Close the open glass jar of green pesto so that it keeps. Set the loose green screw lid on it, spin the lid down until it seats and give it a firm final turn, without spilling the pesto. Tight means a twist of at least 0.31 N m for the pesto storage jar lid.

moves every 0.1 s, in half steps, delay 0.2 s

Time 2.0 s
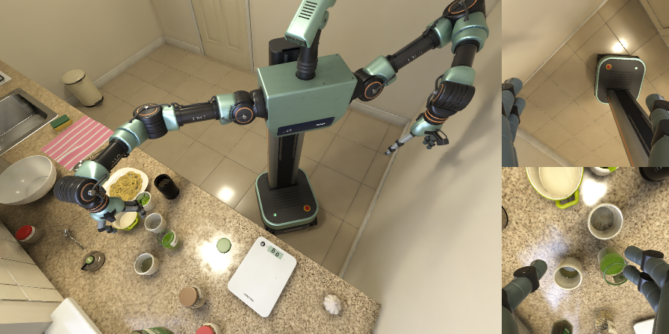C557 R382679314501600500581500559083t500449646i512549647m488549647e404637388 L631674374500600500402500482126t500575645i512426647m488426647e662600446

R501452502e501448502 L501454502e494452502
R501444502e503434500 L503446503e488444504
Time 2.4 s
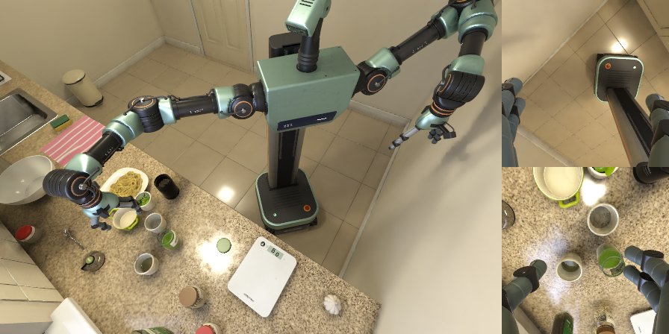C557 R382668314500600500581500559083t500449646i512549647m488549647e405625389 L631663374500600500402500482126t500575645i512426647m488426647e661589446

R501456502e500458500 L500456503e500456500
R501452502e500456500 L501454502e500454500
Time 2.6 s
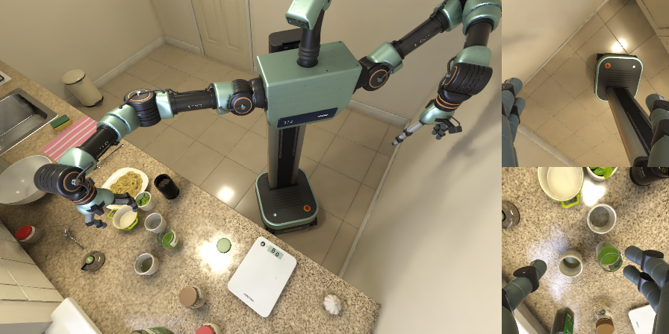C557 R382665314501600500581500559083t500449646i512549647m488549647e405622389 L631660374500600500402500482126t500575645i512426647m488426647e661587446

R500452503e500458500 L503456503e500456500
R501456504e500458500 L503458503e500458500
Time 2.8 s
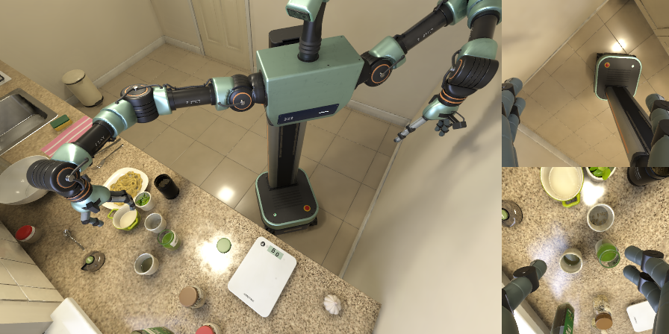C557 R382658314500600500581500559083t500449646i512549647m488549647e405615389 L631654374500600500402500482126t500575645i512426647m488426647e661579446

R503458503e500460500 L501460504e500460500
R501458502e500460500 L500458503e500460500
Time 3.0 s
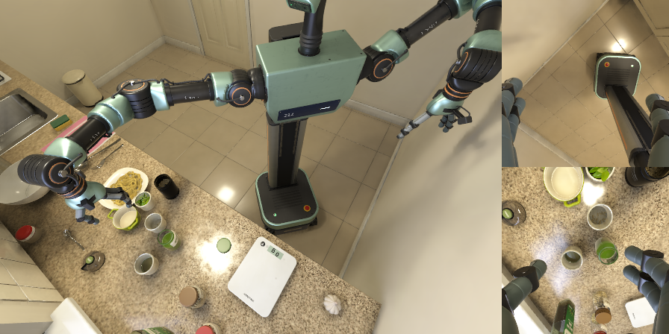C557 R382654314501600500581499559083t500449646i512549647m488549647e405610389 L631649374500600500402500482126t500575645i512426647m488426647e661575446

R501456502e500460500 L501458502e502458499
R501454504e500456500 L501456502e499456498
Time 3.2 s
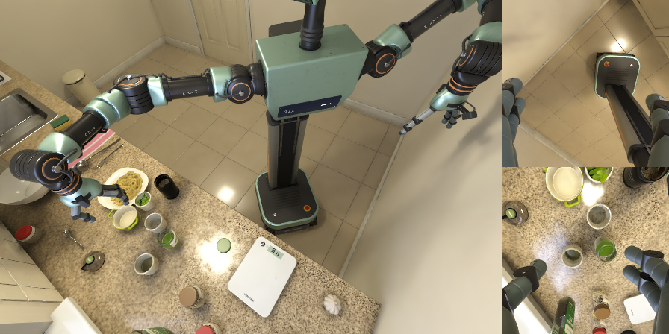C557 R382650314501600500581499559083t500449646i512549647m488549647e405608389 L631646374500600500402500482126t500575645i512426647m488426647e661573446

R503454503e500458500 L503456503e500458500
R503458503e500460500 L503458503e500460500
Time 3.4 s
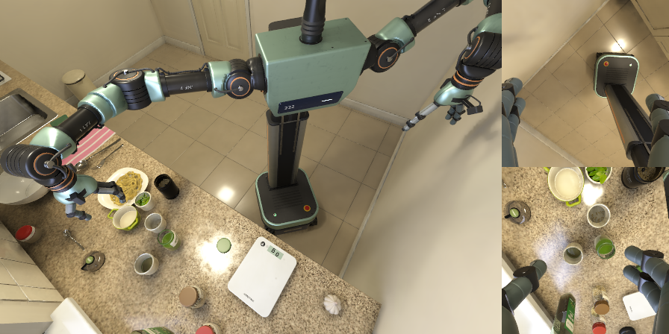C557 R382646314501600500581500559083t500449646i512549647m488549647e405604389 L631641374500600500402500482126t500575645i512426647m488426647e661568446

R503456503e500458500 L501458504e497458500
R500456503e500458500 L501458504e499458498
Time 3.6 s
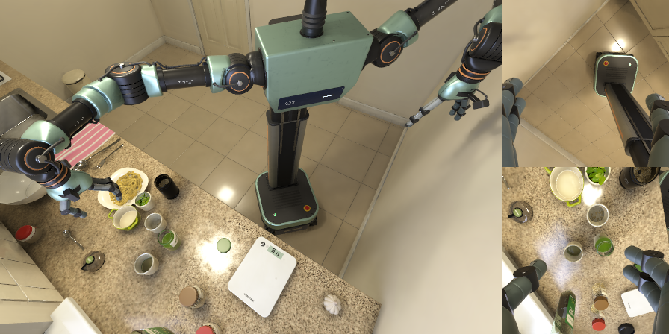C557 R382641314501600500581500559083t500449646i512549647m488549647e405599389 L631636374500600500402500482126t500575645i512426647m488426647e661563446

R500456503e500460500 L501458502e503460497
R503464503e497474500 L501466502e509466495
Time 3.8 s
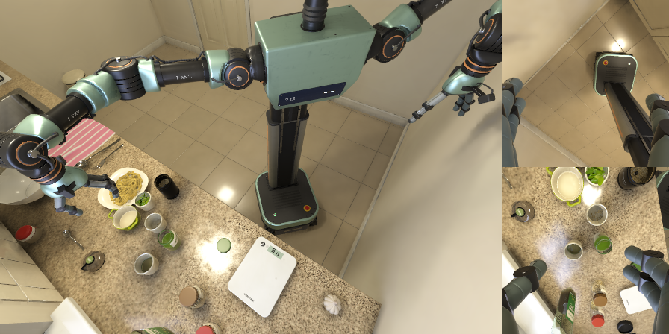C557 R382635314500600500581500559083t500449646i512549647m488549647e405592389 L631630374500600500402500482126t500575645i512426647m488426647e661556447

R503472503e497486500 L503474503e509476495
R501484502e499492498 L503484503e504488499
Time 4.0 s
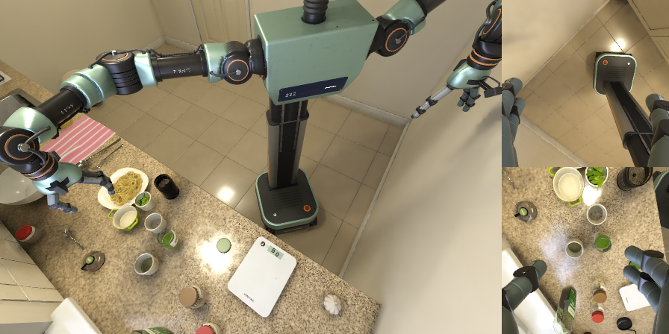C557 R382632314500600500581500559083t500449646i512549647m488549647e405590389 L631627374500600500402500482126t500575645i512426647m488426647e661554446

hold
R501496504
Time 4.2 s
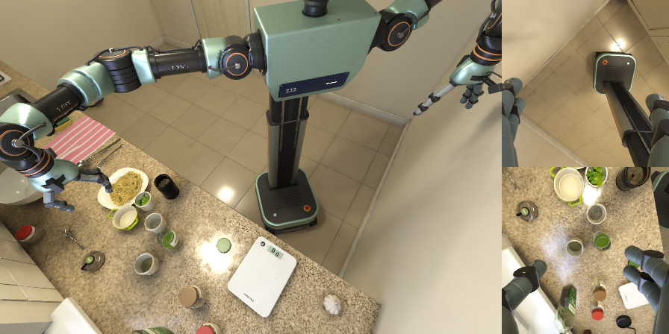C557 R382630314501600500581500559083t500449646i512549647m488549647e404588388 L631625374500600500402500482126t500575645i512426647m488426647e662551446

hold
hold
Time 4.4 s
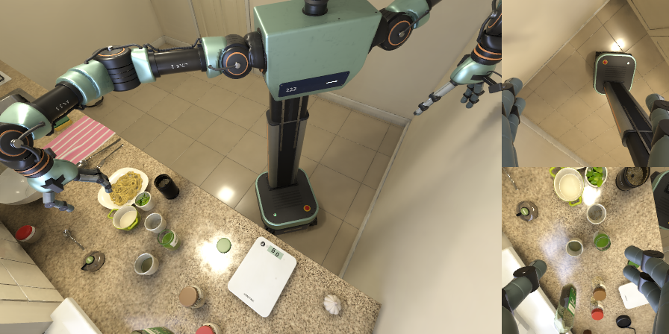C557 R382630314501600500581499559083t500449646i512549647m488549647e404587388 L631625374500600500402500482126t500575645i512426647m488426647e663551446

R510528502503486500500
R519562498506474501500
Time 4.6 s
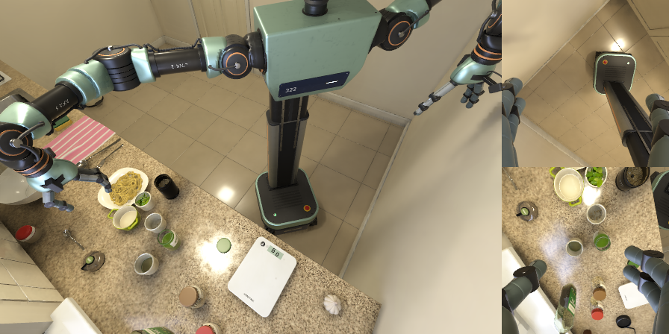C557 R382630314501600500581499559083t500449646i512549647m488549647e404587388 L631625374500600500402500482126t500575645i512426647m488426647e662551446

R526578494507470499500
R526580497507468499500e502522493
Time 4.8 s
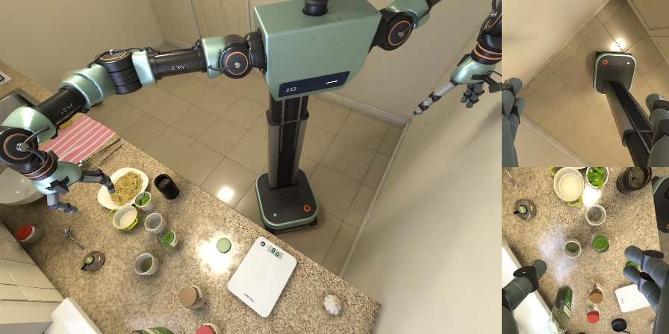C557 R383634314501600502576498565083t500449646i512549647m488549647e404589388 L631625374500600500402500482126t500575645i512426647m488426647e662550446

R528580500506466498500e502538493
R533576499506466498500e502572493
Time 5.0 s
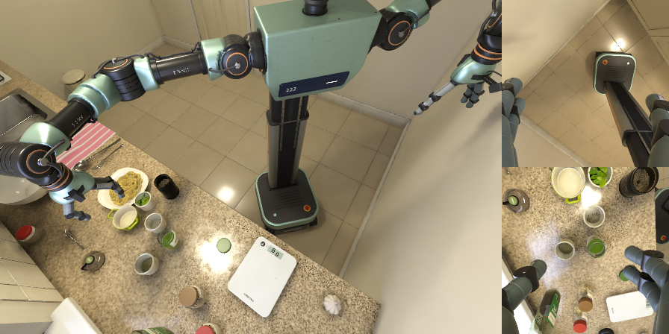C557 R386646313500600506566496575083t500449646i512549647m488549647e404595387 L631625374500600500402500482126t500575645i512426647m488426647e662550446

R539574497504464499500e510582490
R543574496504464499500
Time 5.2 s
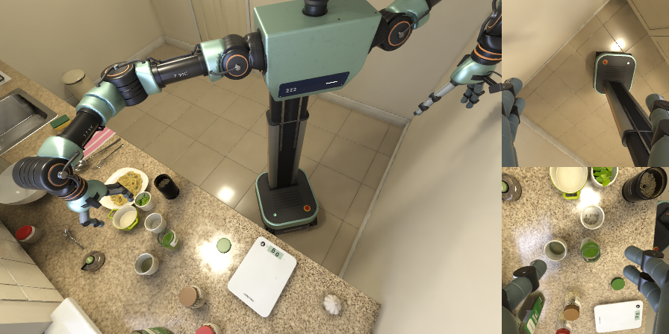C557 R389652313500600507558494581083t500449646i512549647m488549647e404598387 L631625374500600500402500482126t500575645i512426647m488426647e662550446

R544570497503466497500
R547566495503466497500
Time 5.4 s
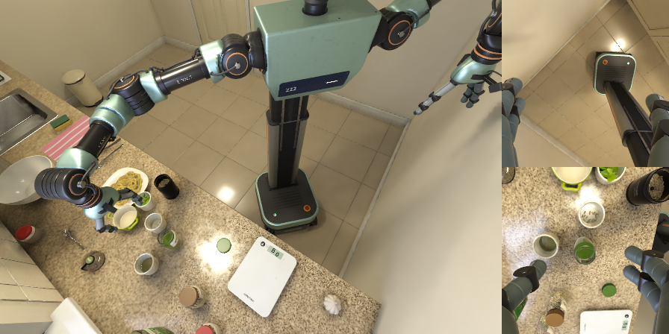C557 R394663312500600510543491590083t500449646i512549647m488549647e406611385 L631625374500600500402500482126t500575645i512426647m488426647e662551446

R549564497503466497500
R553562496500464497500
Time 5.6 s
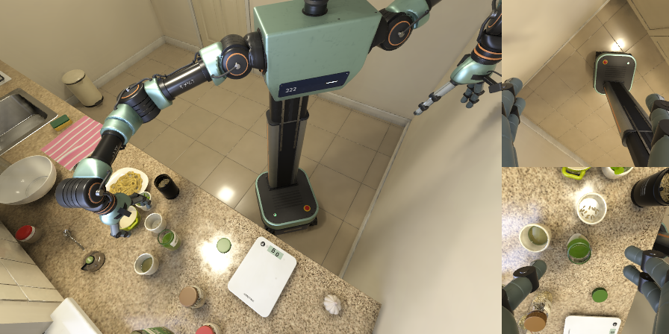C557 R399671311499599511531490594083t500449646i512549647m488549647e408618384 L631625374500600500402500482126t500575645i512426647m488426647e662550446

R556560496500464497500
R559556496500466497500
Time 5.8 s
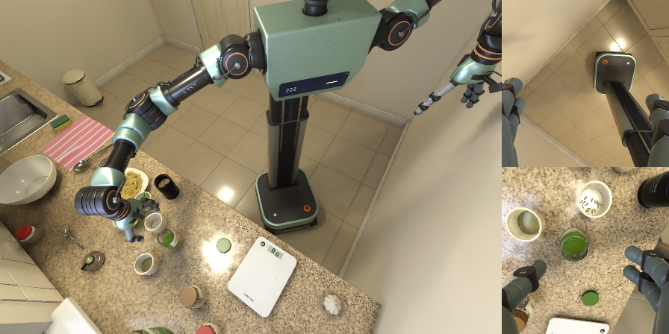C557 R403676311499599511521489597083t500449646i512549647m488549647e409621383 L631625374500600500402500482126t500575645i512426647m488426647e662550446

R562552494497466497500
R565552494497466497500
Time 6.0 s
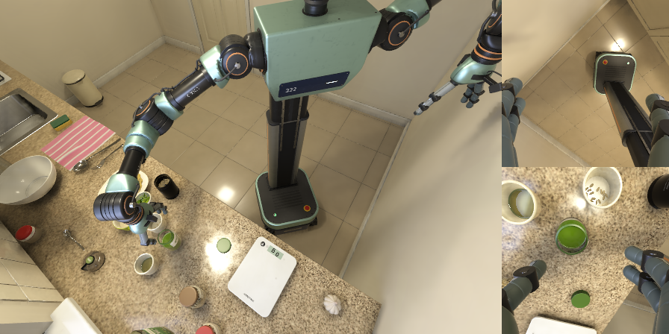C557 R411685310499599511505489599083t500449646i512549647m488549647e414631383 L631625374500600500402500482126t500575645i512426647m488426647e662550446

R567548494497466497500
R569542493497466497500
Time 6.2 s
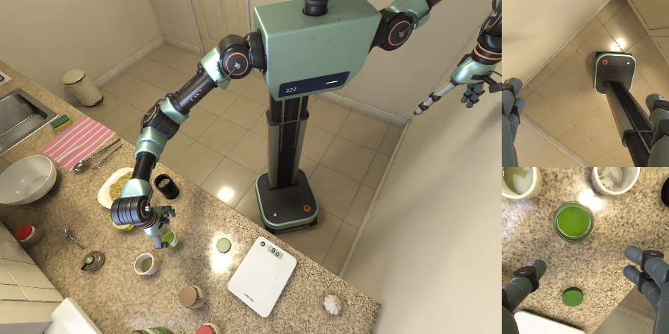C557 R418691309498599510491490599083t500449646i512549647m488549647e417637382 L631625374500600500402500482126t500575645i512426647m488426647e662550446

R570538494497464497500
R575536494495464497500
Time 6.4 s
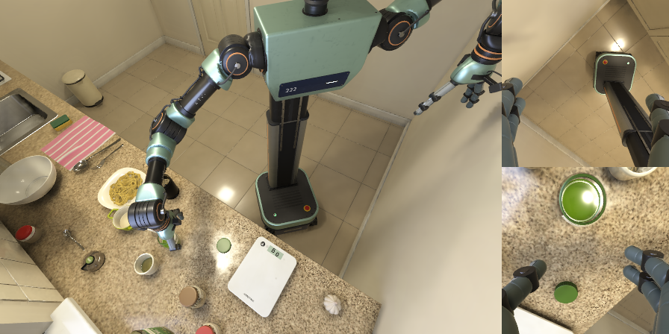C557 R426696308498600509478490597083t500449646i512549647m488549647e422643382 L631625374500600500402500482126t500575645i512426647m488426647e662550446

R577534494495466497500
R580530494495466497500
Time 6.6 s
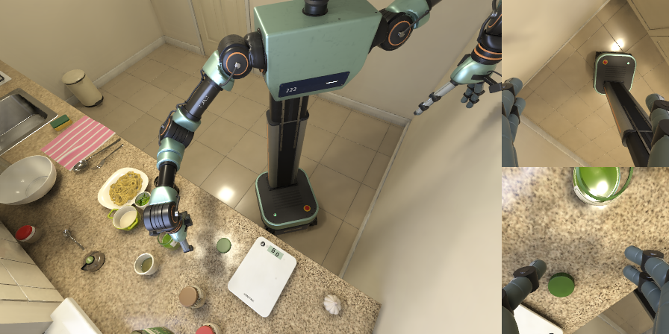C557 R434700307498600508465492593083t500449646i512549647m488549647e427649381 L631625374500600500402500482126t500575645i512426647m488426647e662550446

R579524493492466496500
R577520494492468496500
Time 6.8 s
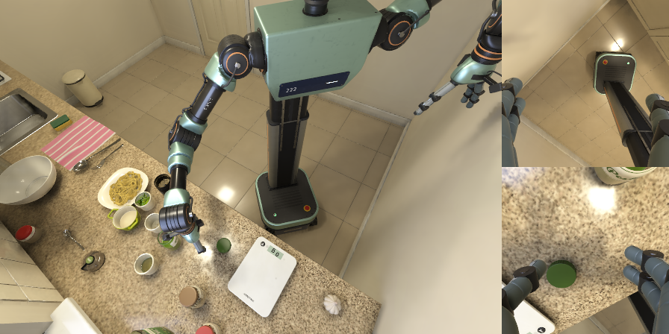C557 R440703306499600506456494589083t500449646i512549647m488549647e430652381 L631625374500600500402500482126t500575645i512426647m488426647e662550446

R569514496493472498500
R557508497493478498500
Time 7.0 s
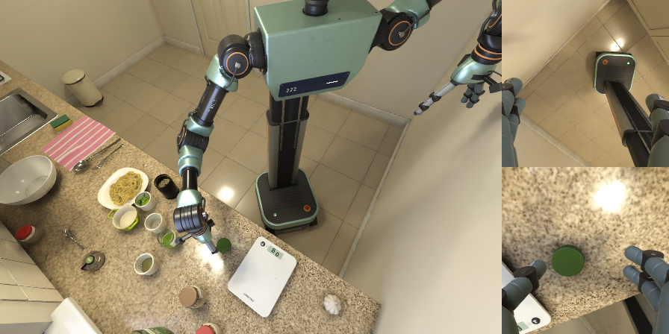C557 R449706305499600503444497583083t500449646i512549647m488549647e436657381 L631625374500600500402500482126t500575645i512426647m488426647e662550446

R533502499496488498500
R510500502
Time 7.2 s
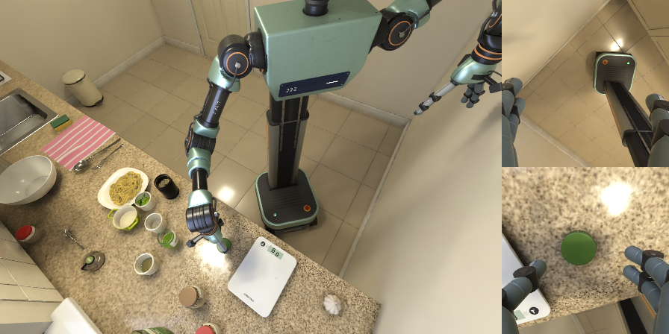C557 R456707304500600500436500577083t500449646i512549647m488549647e442661381 L631625374500600500402500482126t500575645i512426647m488426647e662550446

hold
hold
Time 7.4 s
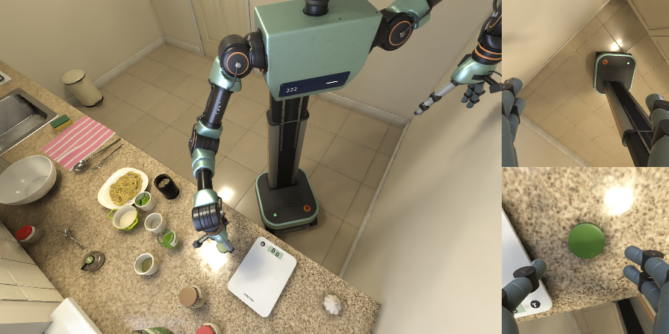C557 R459707304500600499434501575083t500449646i512549647m488549647e445663382 L632625374500600500402500482126t500575645i512426647m488426647e662551446

hold
hold
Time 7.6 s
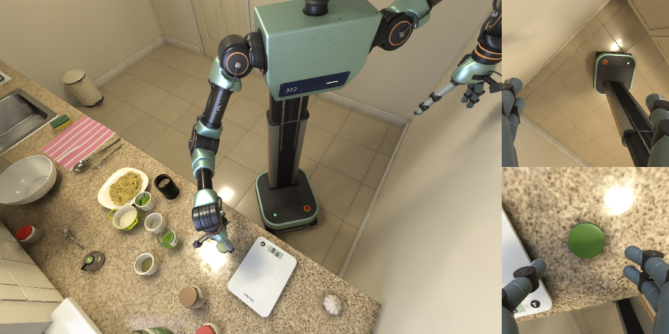C557 R459707304500600499434501575083t500449646i512549647m488549647e445663382 L631625374500600500402500482126t500575645i512426647m488426647e662551446

hold
R498498504
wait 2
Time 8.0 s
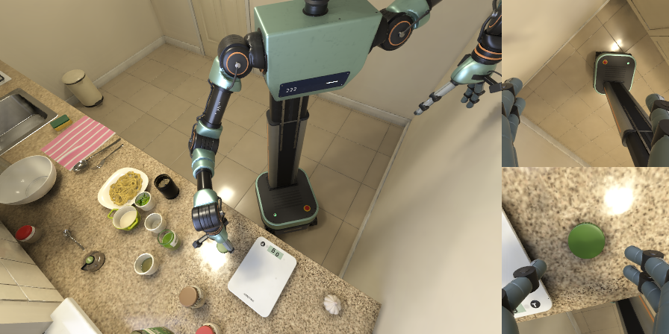C557 R459707304500600499434501575083t500449646i512549647m488549647e444663382 L631625374500600500402500482126t500575645i512426647m488426647e662551446

hold
R497524500
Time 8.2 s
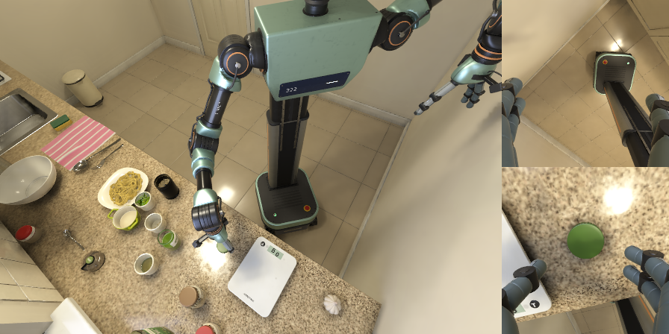C557 R459707305500600499434501575083t500449646i512549647m488549647e444663382 L631625374500600500402500482126t500575645i512426647m488426647e662551446

R496550498
R496554498
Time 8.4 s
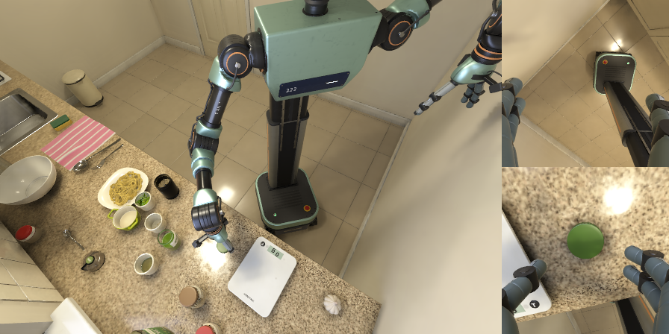C557 R459710304501600499434501575083t500449646i512549647m488549647e445663382 L631625374500600500402500482126t500575645i512426647m488426647e662551446

R496548498
R496538498
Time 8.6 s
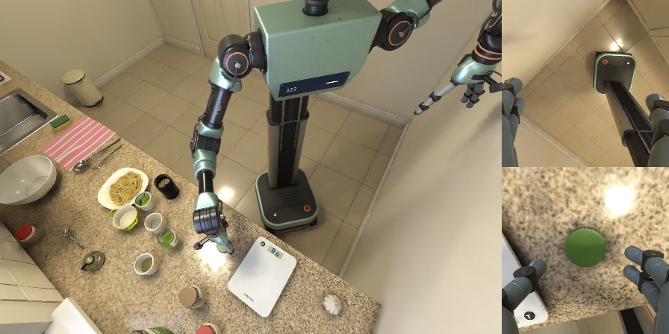C557 R458716304501600500434501575083t500449646i512549647m488549647e447665383 L631625374500600500402500482126t500575645i512426647m488426647e662551446

R498530501
R498514501
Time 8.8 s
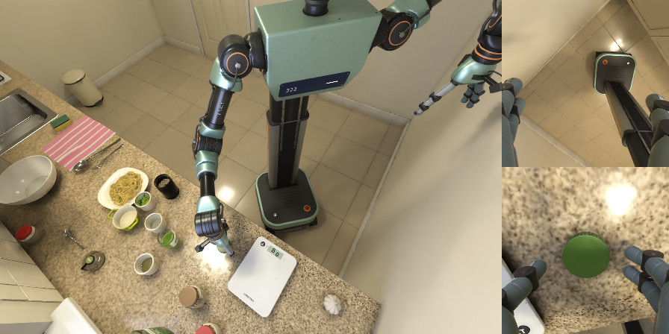C557 R458721303501600500434501575083t500449646i512549647m488549647e448665383 L631625374500600500402500482126t500575645i512426647m488426647e662551446

R498504501
hold
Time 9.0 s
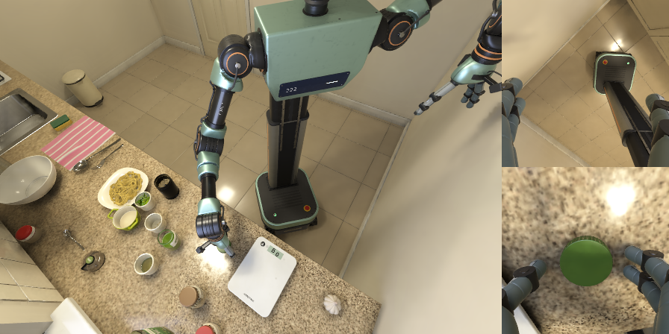C557 R458722303501600500434501575083t500449646i512549647m488549647e449666383 L631625374500600500402500482126t500575645i512426647m488426647e662551446

hold
Rt500504500i500497500m500497500
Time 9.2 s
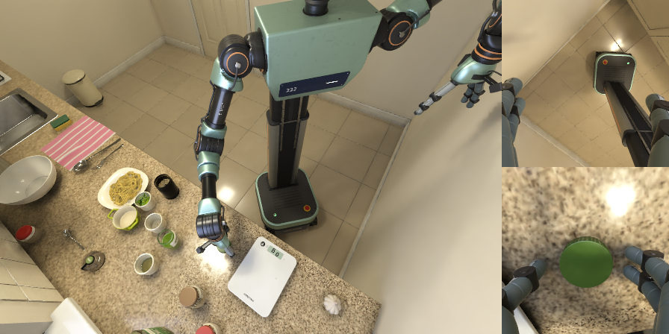C557 R458723303500600500434501575083t500449646i512550647m488550647e449666383 L631625374500600500402500482126t500575645i512426647m488426647e662551446

Rt500512500i500489500m500489500
Rt500512500i500489500
Ri500488500m500488500
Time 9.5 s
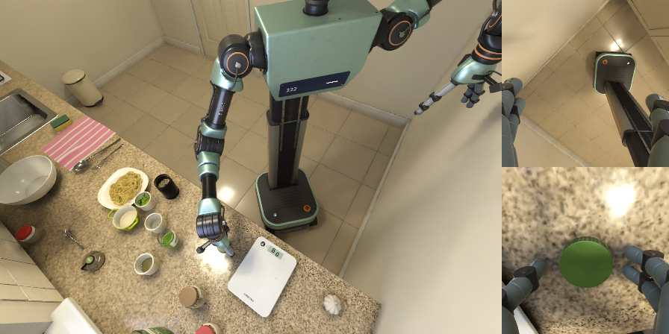C557 R458723303500600500434500575081t500451646i512549647m488549647e449666383 L631625374500600500402500482126t500575645i512426647m488426647e662551446

Rt500504500i500488500m500488500
Rt500505500i500494500m500494500
